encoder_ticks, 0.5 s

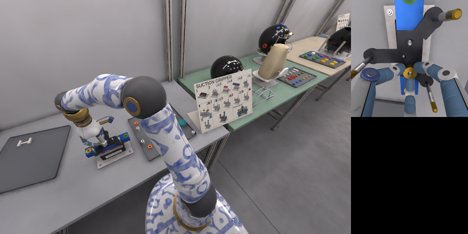R joints -12 29 27 89 -14 65 -108, 479 253 118, 0 0 -100, -86 51 0, 19, tips 0 -17 146, 16 7 146, -14 10 146. Torso joints 512. Base. Head -30 47. Camera 9 111 657, 59 -34 -73, -50 -87 0
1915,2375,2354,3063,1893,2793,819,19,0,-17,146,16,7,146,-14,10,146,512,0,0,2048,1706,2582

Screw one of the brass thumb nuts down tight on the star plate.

1838,2362,2246,3061,1951,2785,1318,11,0,-15,146,15,7,146,-13,8,145,513,0,0,2048,1706,2582
